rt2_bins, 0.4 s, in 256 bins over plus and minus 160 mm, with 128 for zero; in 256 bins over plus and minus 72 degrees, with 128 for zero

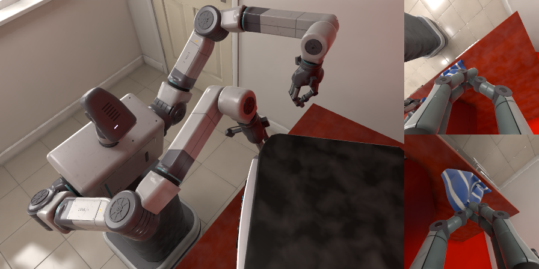R 504 304 1108, 23 30 -93, -69 72 6, 0, tips 0 -7 146, 12 2 147, -12 2 147. L 513 502 1144, -2 -2 -100, 65 76 -3, 0, tips 0 0 142, 12 3 143, -12 2 144. Camera 763 -191 1868, -46 42 -78, 75 65 -9

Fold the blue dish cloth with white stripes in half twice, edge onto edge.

0 128 128 128 128 128 128 255 128 128 128 128 128 128 128 128 128 128 128 128 128 128 128 254 128 126 126 128 130 127 128 130 127
